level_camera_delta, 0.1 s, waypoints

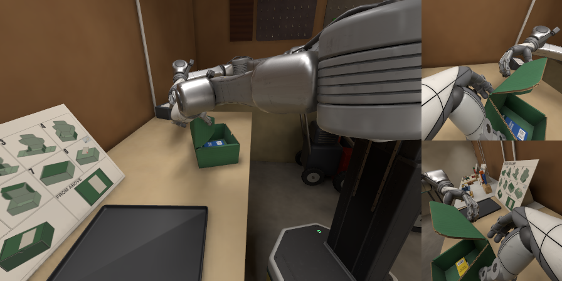R -101 231 830, 56 66 -50, -68 2 -73, 57, tips 13 14 134, 25 86 135, 6 86 135, -11 87 132. L -56 232 658, 37 65 66, 88 -2 -48, 76, tips 11 -4 134, 25 -96 136, 6 -96 135, -12 -97 131. Camera 1263, -2 43 90, 100 4 0

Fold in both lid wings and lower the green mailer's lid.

R502500496500500500499t500501500i500500500m500500500r500500500 L500500500500499500499t500498499i500500500m500500500r500500500
